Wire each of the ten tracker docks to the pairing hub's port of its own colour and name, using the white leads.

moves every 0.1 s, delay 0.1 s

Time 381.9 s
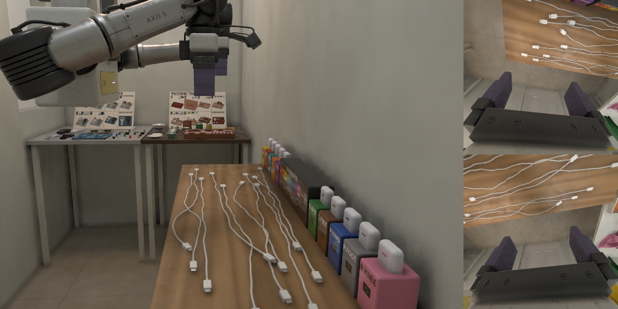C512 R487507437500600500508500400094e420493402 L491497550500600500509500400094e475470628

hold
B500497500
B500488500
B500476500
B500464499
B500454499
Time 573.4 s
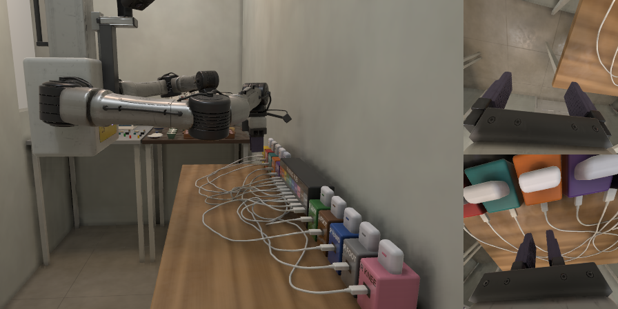C512 R522557537504600500508500400022e486522460 L479547614505600501509500400094e428509679

R504501447
R504501447e486499458
R504503446500500501500e485498460
R505507446e482501460 L500500500
R504512449500500501500e483503466
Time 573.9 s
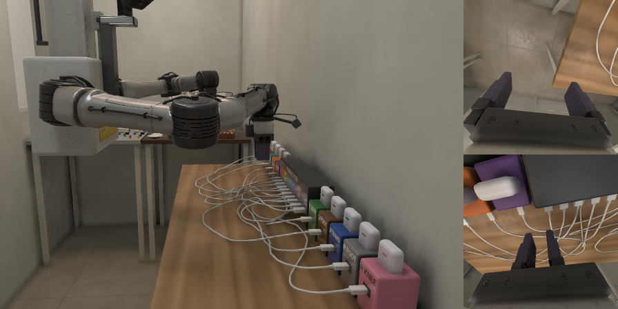C512 R524558508501600500508500400022e478522438 L479548614505600501509500400094e428509679

R504513455e484505472
R503513464499500501500e487504479
R502511473
R501506483500500501500
R501503491
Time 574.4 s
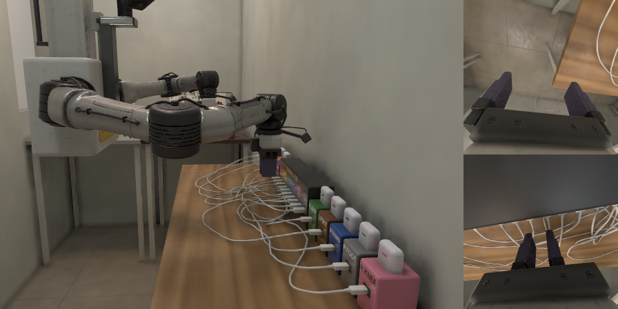C512 R526564489500600500508500400022e472524427 L479547614505600501509500400094e428509679

R501501497
hold
hold
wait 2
R499508500
R498516499500500499500
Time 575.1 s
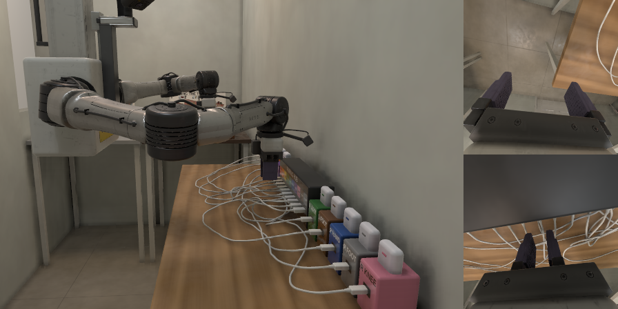C512 R526565487499600500508500400022e471525427 L479547614505600501509500400094e428509679

R499519499
R501515500
R502509500
R501503500
hold
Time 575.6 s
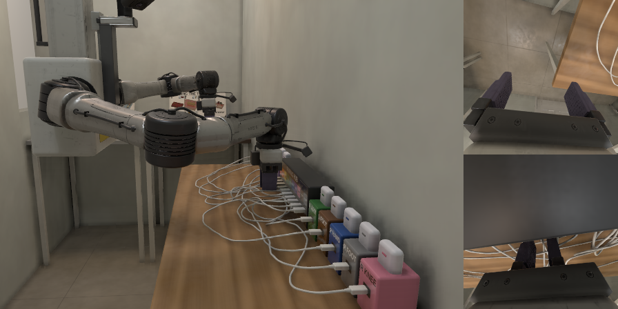C512 R526572487500600500508500400022e471528426 L479547614505600501509500400094e428509679

R500500500500500500487
hold
hold
hold
hold
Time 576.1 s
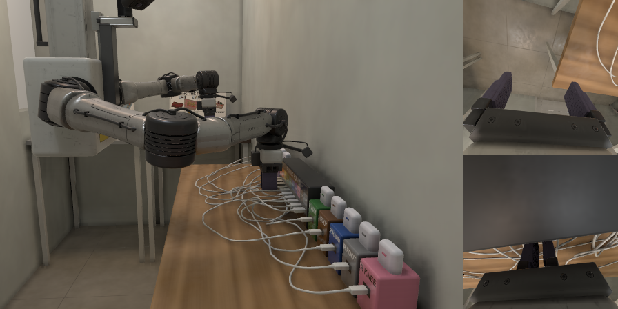C512 R526572487500600500508500400007e471528426 L479547614505600501509500400094e428509679

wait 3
R501500500
hold
R501499500
R503499500
R504500500
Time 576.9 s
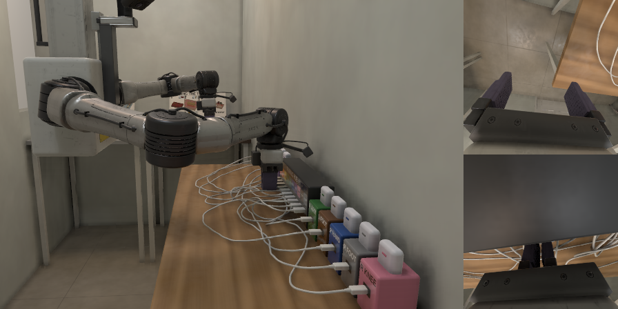C512 R527572487500600500508500400007e471528427 L479547614505600501509500400094e428509679

R505500501
R505500501
R506499500
R507499499
R507498499
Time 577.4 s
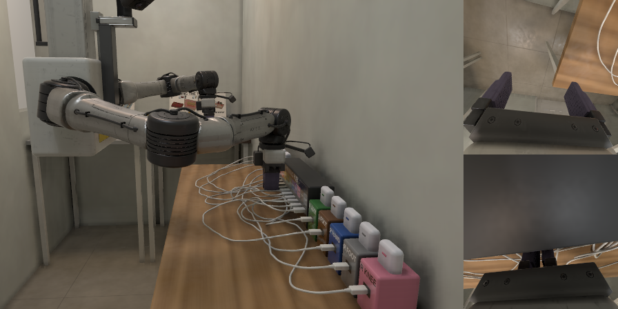C512 R528572487499600500508500400008e472528428 L479548614505600501509500400094e428509679

hold
R502499499
R499499499500501499506
R496499499
R493497499
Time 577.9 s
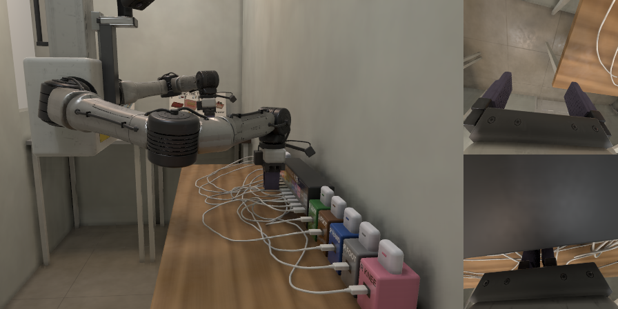C512 R527571487500600500508500400007e471528427 L479547614505600501509500400094e428509679

R492494499
R495492500
R498494500
hold
hold
